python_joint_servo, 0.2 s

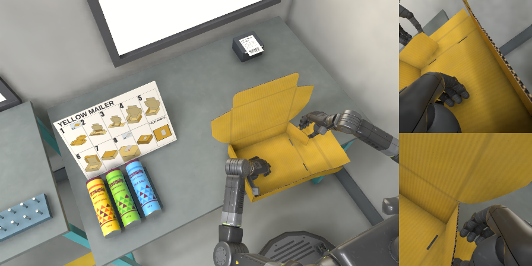R joints 37 38 -35 106 38 -74 42, 518 -181 861, -1 22 -98, 100 4 -1, 34, tips 15 22 125, 21 71 125, 4 71 126, -13 72 121, -27 73 109. L joints 37 25 -36 91 68 -83 -51, 449 90 798, 0 1 -100, -4 100 1, 59, tips 15 -9 124, 21 -83 125, 4 -83 125, -13 -84 122, -28 -87 109. Torso joints 287. Base. Camera 95 471 2112, 44 -17 -88, -43 -90 -4
right.servo_j([0.646, 0.661, -0.614, 1.849, 0.664, -1.295, 0.729])
right.gripper.move(0.034)
right.move_thumb(0.015, 0.022, 0.125)
right.move_index(0.021, 0.071, 0.125)
right.move_middle(0.004, 0.071, 0.126)
right.move_ring(-0.013, 0.072, 0.121)
right.move_little(-0.027, 0.073, 0.109)
left.servo_j([0.654, 0.431, -0.634, 1.584, 1.190, -1.446, -0.892])
left.gripper.move(0.059)
left.move_thumb(0.015, -0.009, 0.124)
left.move_index(0.021, -0.083, 0.125)
left.move_middle(0.004, -0.083, 0.125)
left.move_ring(-0.013, -0.084, 0.122)
left.move_little(-0.028, -0.087, 0.109)
torso.move(0.287)
base.move(0.000, 0.000, 0.000)

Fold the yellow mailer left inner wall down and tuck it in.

right.servo_j([0.590, 0.633, -0.650, 1.914, 0.570, -1.305, 0.793])
right.move_little(-0.027, 0.074, 0.109)
left.servo_j([0.652, 0.429, -0.647, 1.576, 1.171, -1.446, -0.889])
left.gripper.move(0.061)
left.move_index(0.020, -0.085, 0.125)
left.move_middle(0.004, -0.085, 0.125)
left.move_ring(-0.013, -0.085, 0.122)
